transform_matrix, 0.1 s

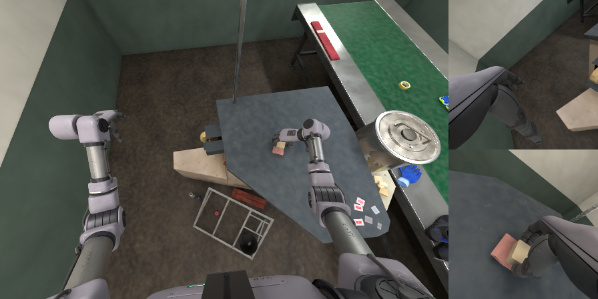R 526 -364 1030, 0 0 -100, 39 92 0, 46, tips 15 15 124, 23 76 125, 5 77 126, -13 73 122, -33 70 110. L 592 425 1236, 0 0 -100, -100 0 0, 96, tips 15 12 123, 26 -105 124, 5 -106 125, -16 -106 122, -40 -102 103. Base. Camera 216 -5 1834, 36 -3 -93, -9 -100 0
right matrix: -0.922 0.388 0.001 0.526 0.388 0.922 0.001 -0.364 -0.001 0.001 -1.000 1.030; gripper: 0.046; thumb: 0.015 0.015 0.124; index: 0.023 0.076 0.125; middle: 0.005 0.077 0.126; ring: -0.013 0.073 0.122; little: -0.033 0.070 0.110
left matrix: 0.000 -1.000 0.000 0.592 -1.000 0.000 0.000 0.425 0.000 0.000 -1.000 1.236; gripper: 0.096; thumb: 0.015 0.012 0.123; index: 0.026 -0.105 0.124; middle: 0.005 -0.106 0.125; ring: -0.016 -0.106 0.122; little: -0.040 -0.102 0.103
base: 0.000 0.000 0.000

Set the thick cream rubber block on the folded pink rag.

right matrix: -0.922 0.388 0.002 0.526 0.388 0.922 0.001 -0.364 -0.001 0.001 -1.000 1.040; gripper: 0.058; thumb: 0.015 0.009 0.124; index: 0.024 0.083 0.125; middle: 0.005 0.084 0.126; ring: -0.014 0.083 0.122; little: -0.035 0.080 0.110
